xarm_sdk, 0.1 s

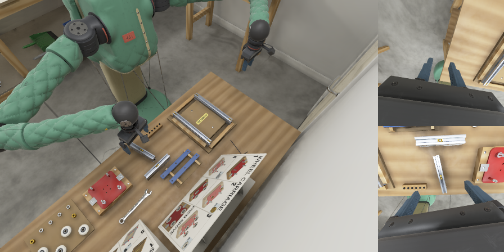R 594 -389 136, 0 0 -100, 19 -98 0, 110. L 692 270 152, -1 0 -100, -1 -100 0, 40. Base. Camera 1018 -549 974, -32 37 -87, 74 67 2
right.set_servo_cartesian([594.3, -389.3, 136.4, -179.9, -0.1, 10.8])
right.set_gripper_position(850)
left.set_servo_cartesian([691.8, 269.9, 152.0, 180.0, 0.3, -0.4])
left.set_gripper_position(308)
base.move(0.0, 0.0, 0.0)

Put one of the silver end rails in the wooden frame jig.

right.set_servo_cartesian([593.9, -389.6, 134.1, -179.9, -0.1, 10.8])
left.set_servo_cartesian([691.4, 269.8, 152.1, 180.0, 0.3, -0.4])
base.move(0.0, -0.1, 0.0)
